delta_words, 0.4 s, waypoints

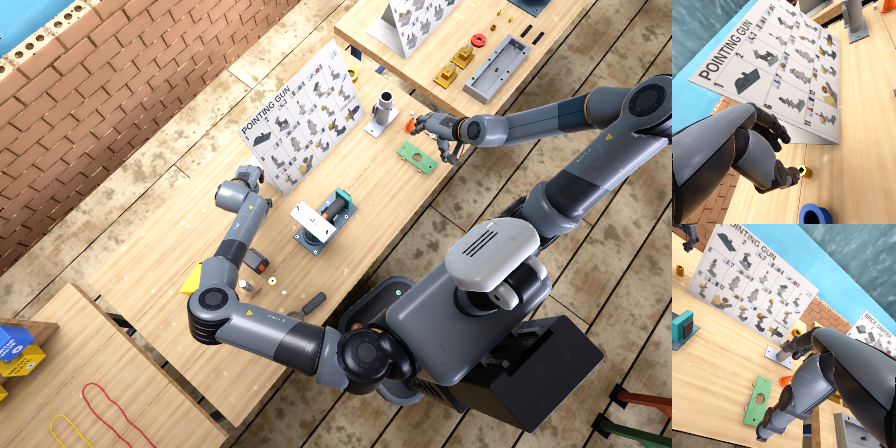R 266 1045 556, 0 100 0, -64 0 77, 96, tips 17 -13 122, 29 106 123, 6 107 125, -18 107 121. L -240 1169 471, 0 100 -1, -6 -1 -100, 35, tips 17 -22 123, 26 -74 125, 6 -72 125, -13 -40 67. Base. Camera 1302, 0 96 29, 100 0 0

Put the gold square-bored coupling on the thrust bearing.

R right 0 L left 19 down 41 away 11 ccw 12 open 2t500502500i500501500m500499500r500500500
